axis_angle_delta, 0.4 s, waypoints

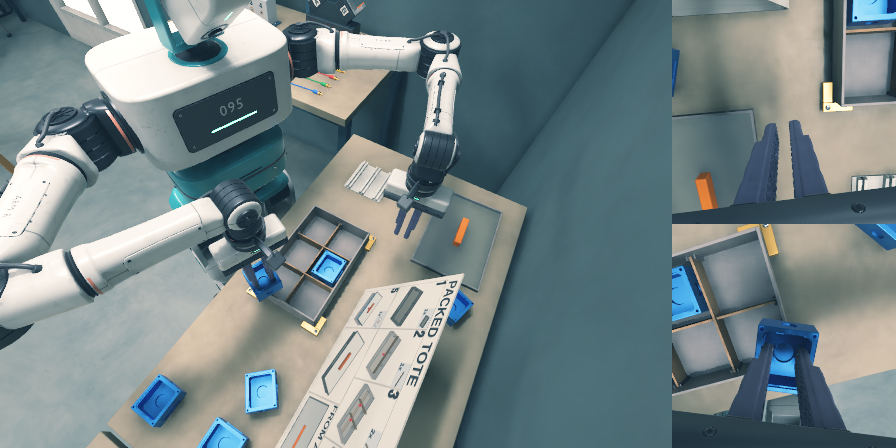R 341 -112 980, 0 0 -100, -11 -99 0, 25. L 461 215 983, 0 0 -100, -92 -39 0, 13. Base. Camera 650 -207 1629, -39 40 -83, 66 75 4

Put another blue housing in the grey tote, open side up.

right position: 0.0 0.0 0.1; gripper: 2.9
left position: 0.0 0.0 0.0; gripper: 1.3
base: 0.0 0.0 3.0
